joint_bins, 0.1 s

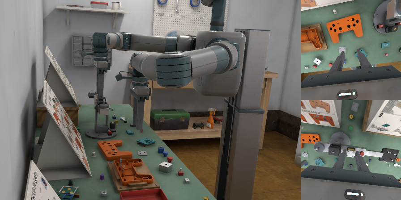R joints 91 15 -88 94 91 -92 66, 594 6 172, 0 0 -100, 22 -98 0, 37. L joints 85 57 -93 138 83 -88 -86, 418 253 109, 0 0 -100, 21 -98 0, 49. Torso joints 674. Base. Camera 478 1505 503, -8 -97 -22, -100 7 6

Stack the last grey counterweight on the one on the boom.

130 128 129 128 130 126 128 75 128 128 128 128 128 128 128 99 128 128 128 128
